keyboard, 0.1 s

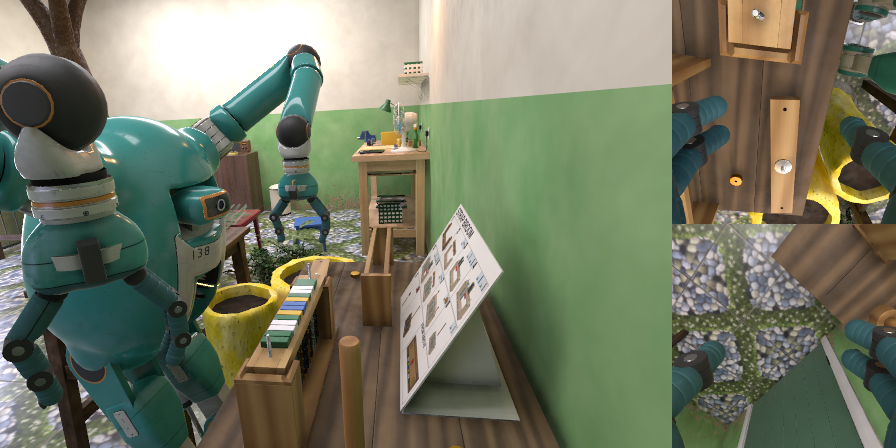R -220 217 316, -2 100 1, 81 1 59, 84, tips 0 -51 145, 12 50 147, -12 50 147. L -95 272 864, -1 100 0, -100 -1 9, 79, tips 0 49 145, 12 -47 147, -12 -47 147. Base. Camera 504, -2 28 96, 100 6 0

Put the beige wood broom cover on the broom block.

L> d2 f3 w23 q1
